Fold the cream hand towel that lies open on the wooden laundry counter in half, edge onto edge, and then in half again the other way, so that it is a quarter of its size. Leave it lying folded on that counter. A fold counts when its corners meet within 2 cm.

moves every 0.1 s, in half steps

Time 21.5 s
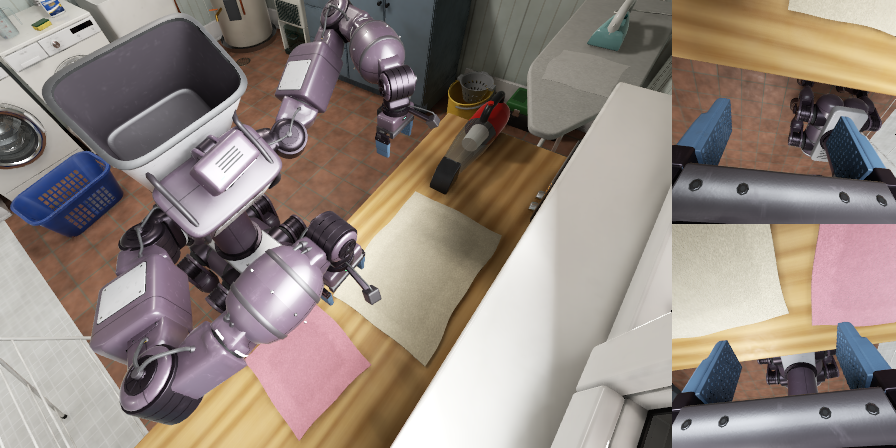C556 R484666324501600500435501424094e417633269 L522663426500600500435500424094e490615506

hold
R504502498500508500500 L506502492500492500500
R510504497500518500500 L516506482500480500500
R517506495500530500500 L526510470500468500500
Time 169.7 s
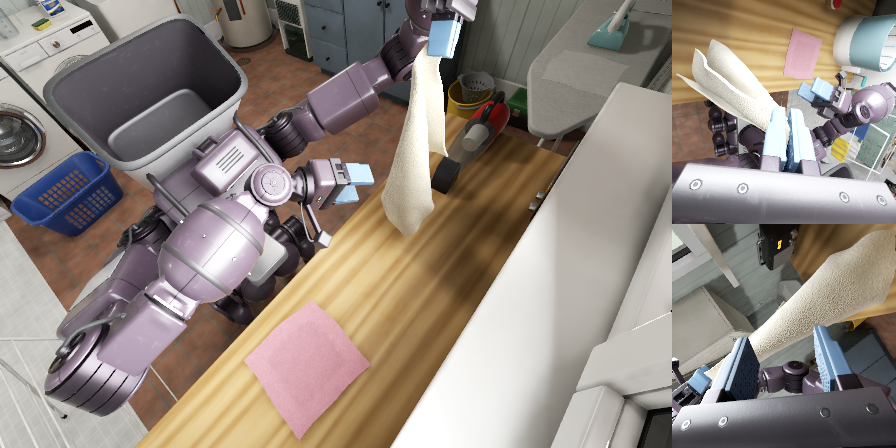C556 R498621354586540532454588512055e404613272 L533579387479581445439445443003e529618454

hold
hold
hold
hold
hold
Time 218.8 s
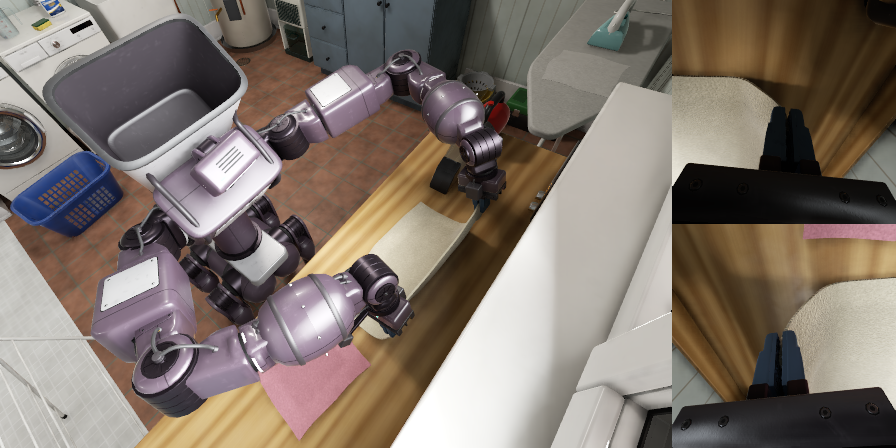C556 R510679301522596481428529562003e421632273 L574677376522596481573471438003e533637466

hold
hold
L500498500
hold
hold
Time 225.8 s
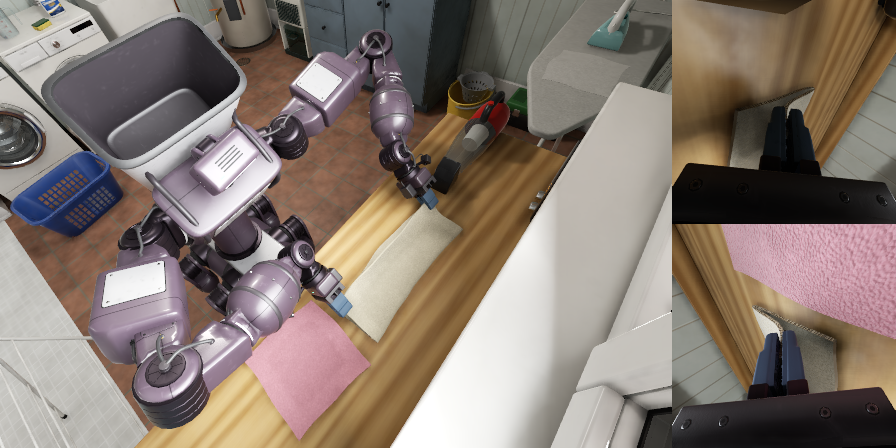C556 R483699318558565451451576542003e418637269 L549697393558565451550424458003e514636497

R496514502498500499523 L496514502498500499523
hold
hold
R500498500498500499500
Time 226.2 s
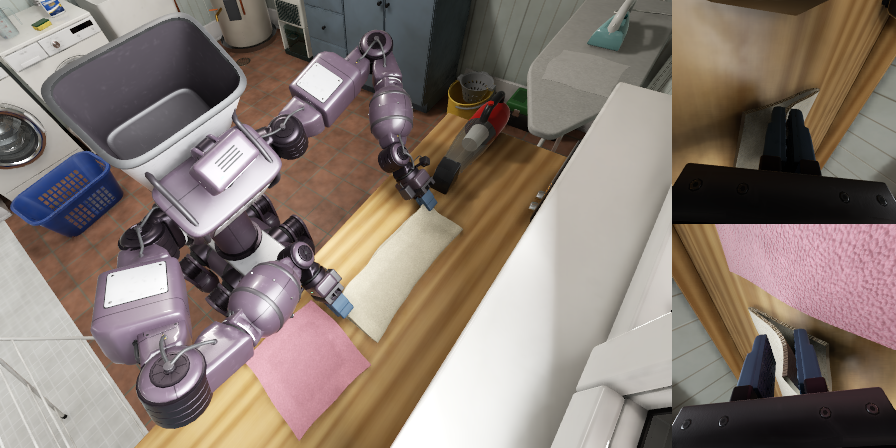C556 R483700318559564451451577541022e419638270 L548698393558565451550424459003e514637497

hold
hold
R499498502 L499498502
R492490507 L492490507
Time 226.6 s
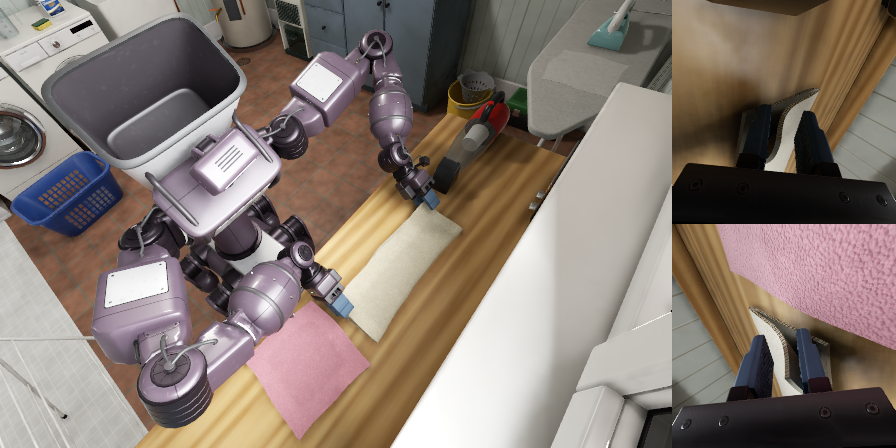C556 R483700319559564450451577541026e419638270 L548698393559565451549424459026e514637497

R486482512 L487482513
R477470520 L478470518e472498529
R471462523502500501505 L473462522502500501505
R481462518508500509500 L481462518507500508500
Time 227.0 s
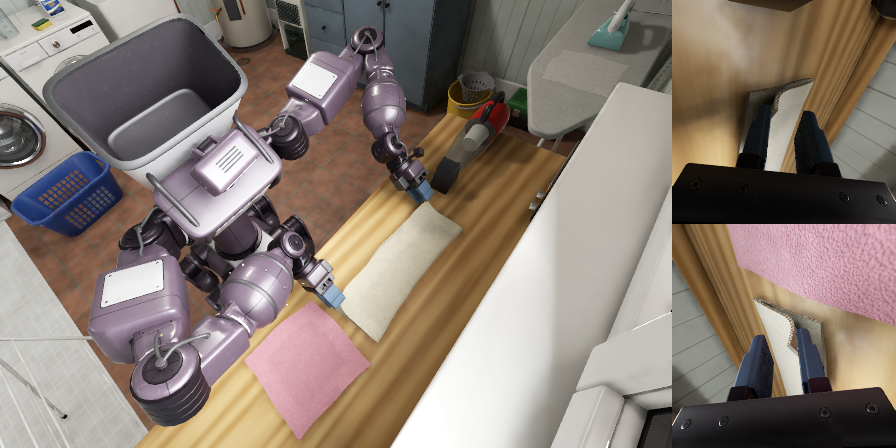C556 R478693323558565451450576542026e419635270 L543691398558566452550425458027e509636502

R492464507514500518511e479464501 L493464509513500516511
R503470500519500525500 L504470498518500522500
R509472495523500526514 L509476492523500526506
R512474491525500527500 L512478491525500527500
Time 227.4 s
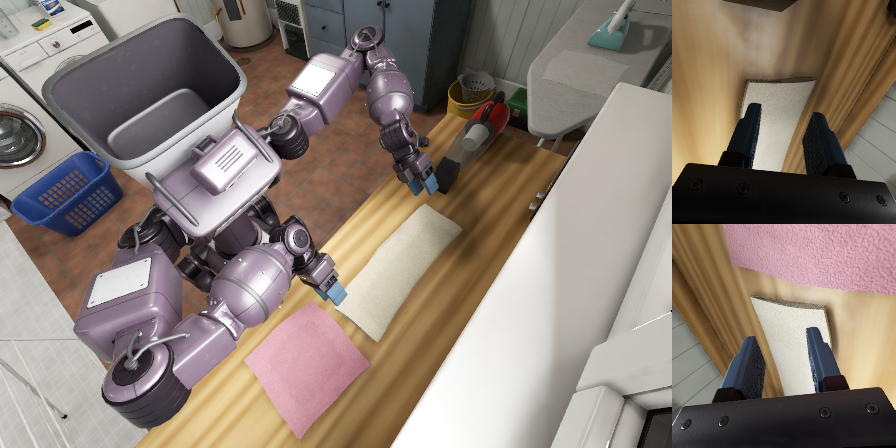C556 R479686323545581462438559552043e413629269 L544685398545581463562442448043e510635501

R513470490523500526507 L509476492523500526506
R511468493523500526500 L509474495522500527500
R511470493523500526504 L511474493522500527505
R511474493521500524500e496490502 L509478492521500524500
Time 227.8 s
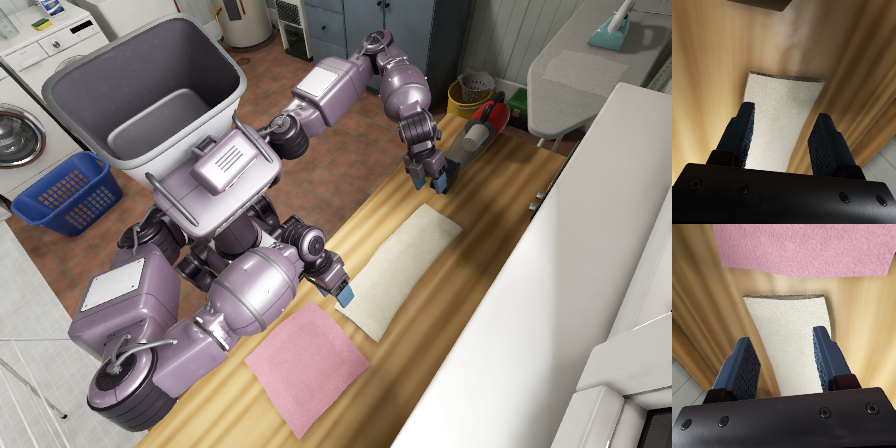C556 R481679321527593477428536560054e410627268 L546679396527594477571465439054e517635494

R509478495518500522503 L508480493518500519500
R505480497513500516500 L505484497513498516500
R502486497509500512500 L504488498511498511500
R502494497505500507500 L502494497505500507500
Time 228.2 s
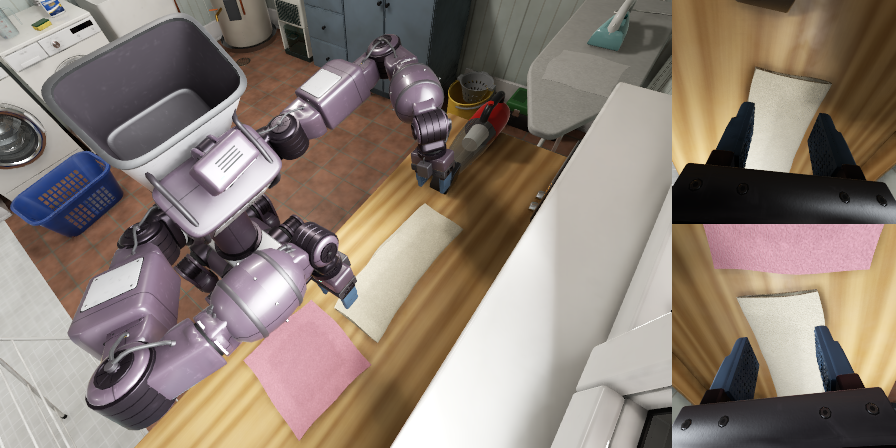C556 R482676320516598486425522563057e410626268 L547676395516598487575479437054e522635487

L501498498502500501503
L499500502500500500500
hold
hold
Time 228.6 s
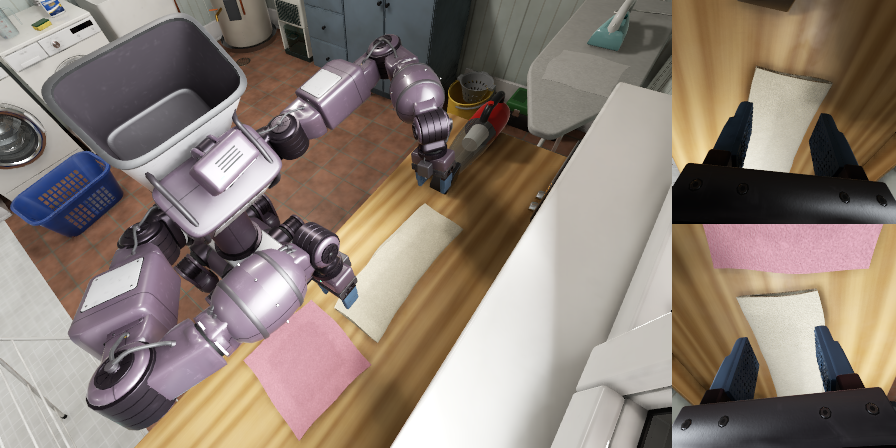C556 R482675320516598486425521563057e410626268 L547675395516598487575479437057e522635487

hold
hold
hold
R498496506501500498503 L489496491503512500500
R496494512505500497507 L479490481503526500506
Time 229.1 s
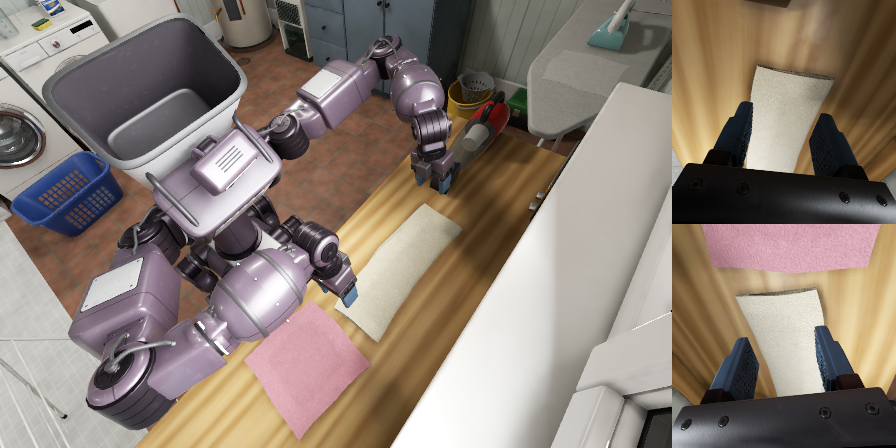C556 R482675321517598487425521563057e410626268 L545675394515598487571480432057e522635486

R492490517508500493500 L468486472504536501500
R490486520508498493512 L462482468507542501511
R488482521509498492500 L457482464507548501500
R489482524510498490517 L454480461507554501506e515492461
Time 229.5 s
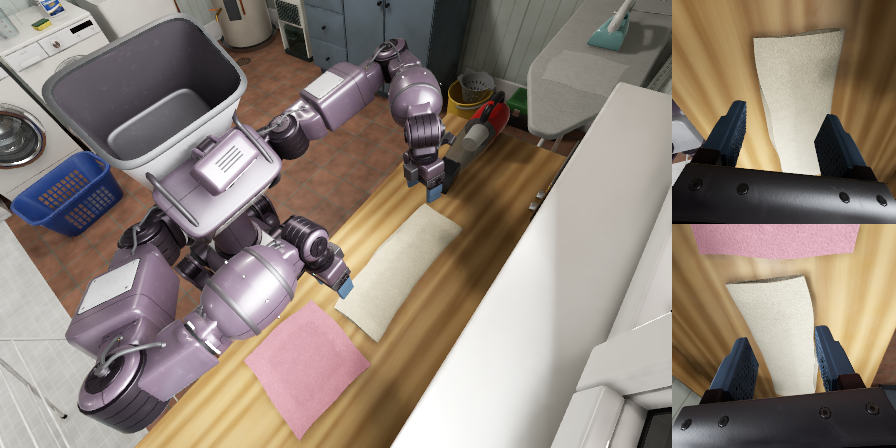C556 R480672325523597494426521564065e408625267 L537671387510599487544484412073e526635480

R487482526510500490500 L454480461507554501500e521488458
R489482527510500490506 L453478460507554501505e520490455
R489484524509498492500 L454482461509554502500e520492449
R489484524509498492505 L455482460509554502505
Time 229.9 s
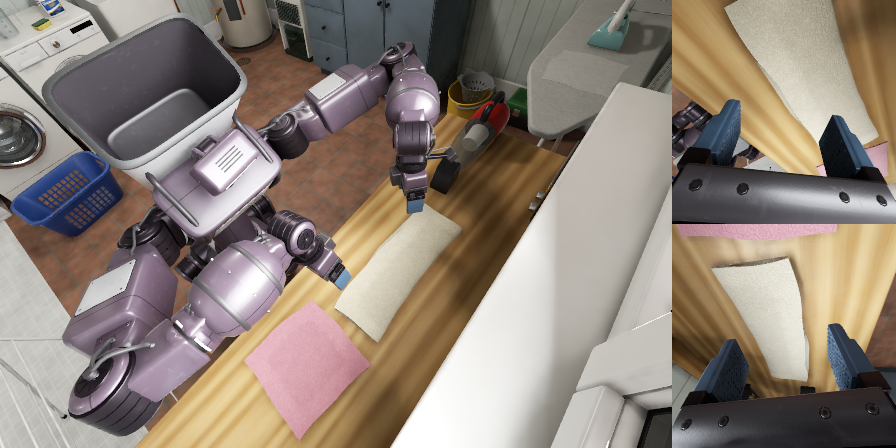C556 R477668331529596501427522565083e405625266 L526667378505599491504491401083e530633470

R487478526510498490500 L451476462507554501500
R486480527510498490505 L450476463507554501505
R489484524510498490500 L454480461508554503500
R491484524510498490504 L457482461508554503504
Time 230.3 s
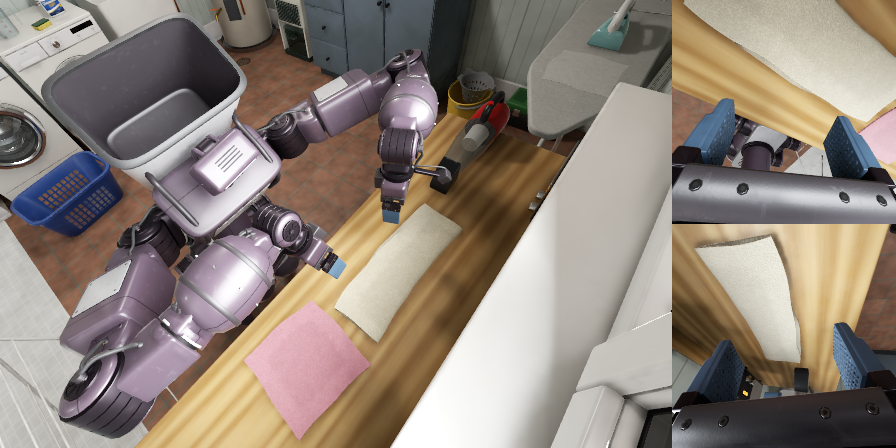C556 R475664336536593509428522565092e403624266 L516662370501600496463496407092e534631457

R490482523509500492500 L459482465507548501500e509490441
R488484521508500493500 L464484472506542499500e504488450
R493490515507498495500 L472488478504532501500e501488463
R497494510505498497500 L481492482502522501500e501494473
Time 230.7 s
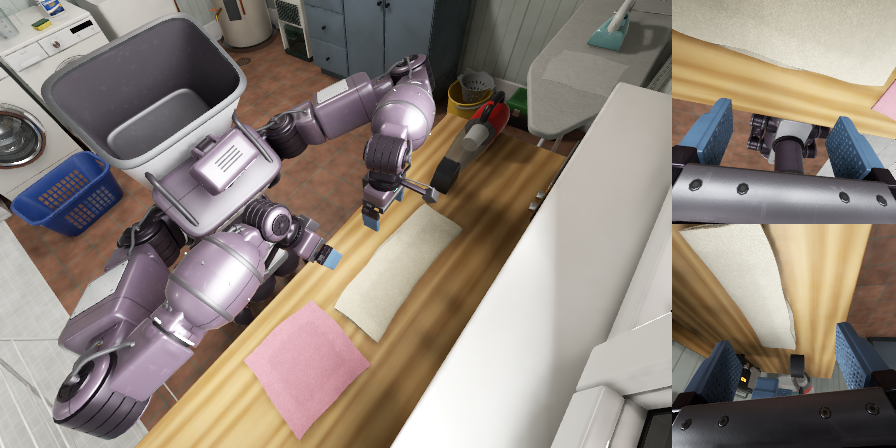C556 R473661341541590514428522566092e401624265 L509659364500600500438500421092e535629446

R498496506 L490496490502512501500
hold
hold
hold
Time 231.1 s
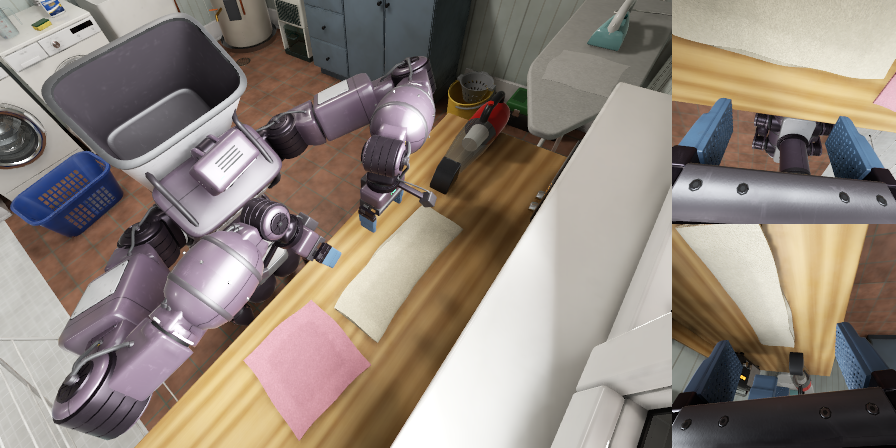C556 R472660341541590515428522566092e401624265 L508658363500600500435500424092e535629444

hold
hold
R500500500
L502500501
hold
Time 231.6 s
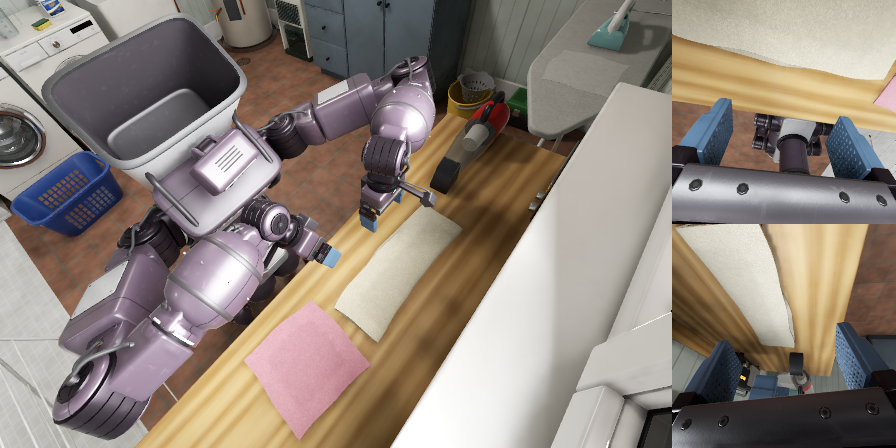C556 R473660341541590515428522566092e401624265 L508658363500600500436500423092e535629444

hold
hold
L508522493
L517546485498502499500
L524564479
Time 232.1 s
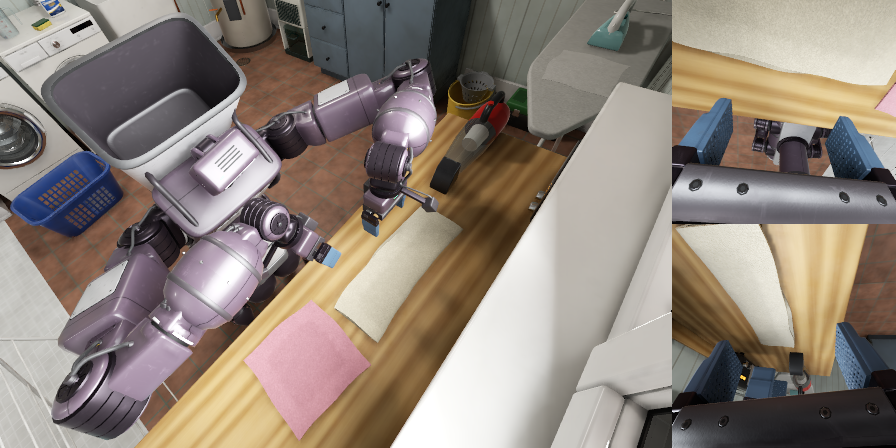C556 R472660341541590515428522566092e401624265 L510663362500600500435500424092e536631444

L527574475500502500500
L528578474
L528580474500502500500e508530481
L526578477e506526482
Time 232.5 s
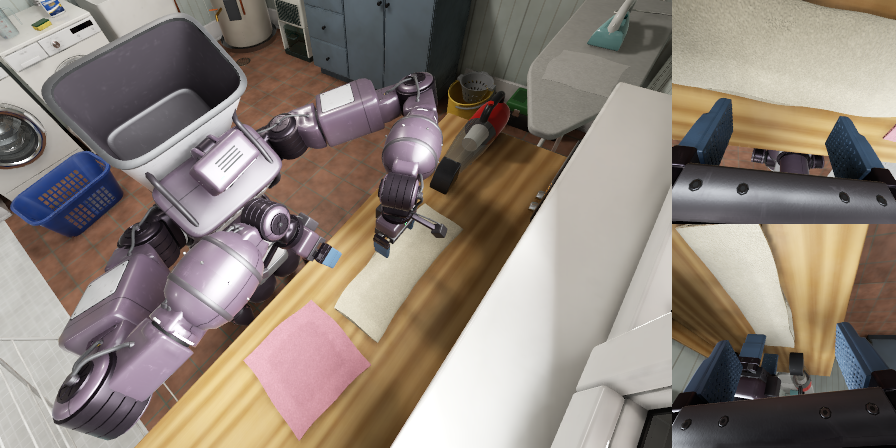C556 R473660341541590515428522566092e401624265 L516680356500600500434500425092e538638440

Re496492502 L519574482
L510562490
L502546497
L500526500
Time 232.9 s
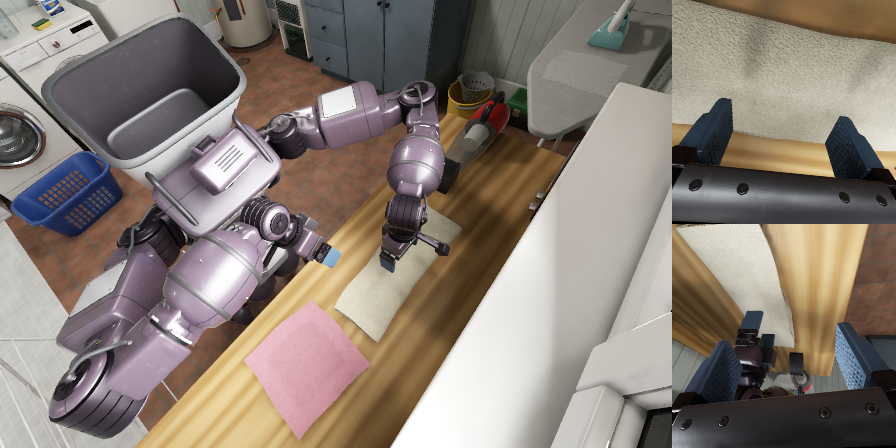C556 R472660341541590515428522566092e400623265 L519692353500600500434500425092e539644438

L500510500
hold
hold
hold
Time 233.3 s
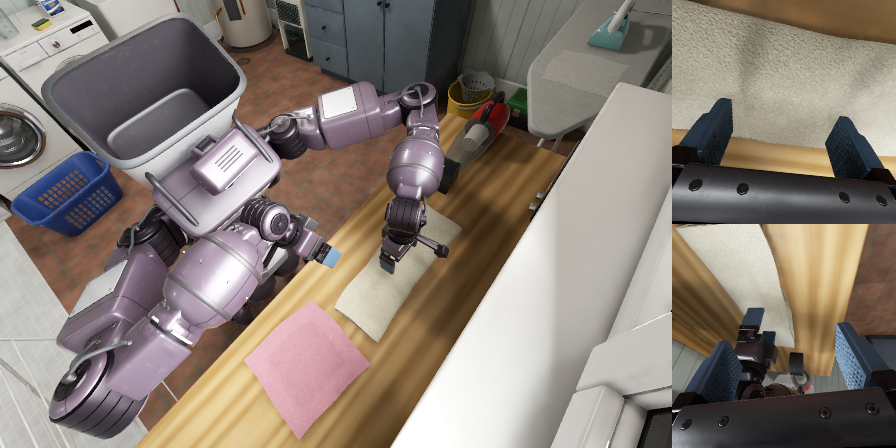C556 R472660341541590515428522566092e400623265 L519695353500600500434500425092e539644438

hold
L500510500
L499524502
L498534503
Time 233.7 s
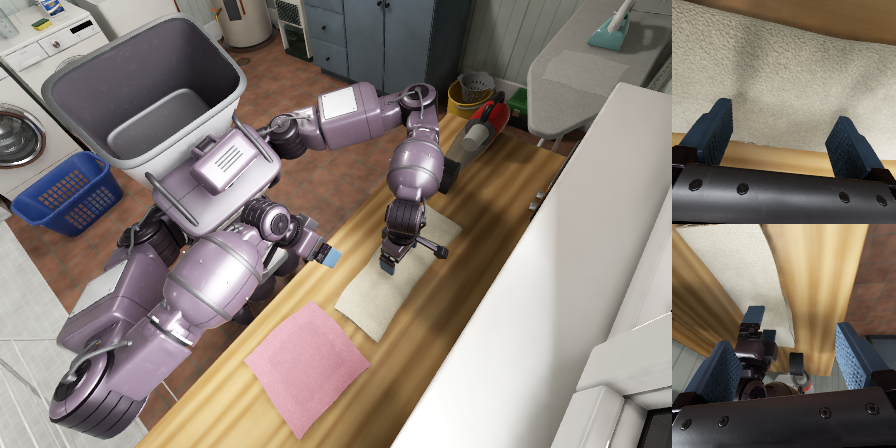C556 R473660341541590515428522566092e401623265 L519696353500600500434500425092e539645438

L498534503
L499524502
L498514499
L500510500
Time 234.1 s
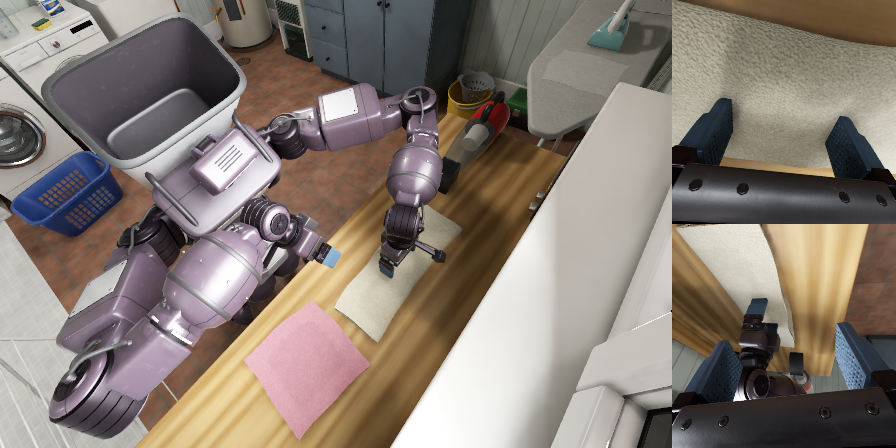C556 R472660341541590515428522566092e400623265 L519702354500600500434500425092e539647438

L500510500
L500508500500500500493
hold
L501508498499500502490
